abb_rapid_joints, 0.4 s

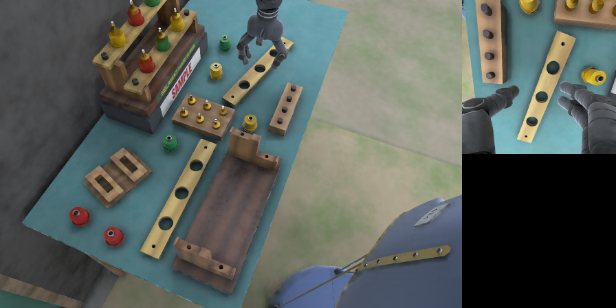R joints 117 44 -126 102 -70 15 122, 780 -337 118, 0 1 -100, 93 38 0, 75, tips 0 -49 177, 15 48 178, -15 48 178. Torso joints 630. Base. Camera 289 363 944, 33 -38 -86, -73 -68 2
MoveAbsJ [116.7,43.9,-125.6,101.6,-69.9,15.0,122.4], vmax, fine, tool0;
g_MoveTo 75.1;
Set_thumb [0.0,-49.5,176.7];
Set_index [15.2,48.2,177.8];
Set_middle [-15.2,48.1,177.8];
Set_torso [630.0];
Set_base [0.0,0.0,0.0];

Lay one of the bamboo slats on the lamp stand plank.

MoveAbsJ [113.6,44.7,-126.0,95.5,-69.5,13.9,130.1], vmax, fine, tool0;
g_MoveTo 75.4;
Set_thumb [0.0,-49.8,176.7];
Set_index [15.2,48.5,177.9];
Set_middle [-15.2,48.5,177.8];
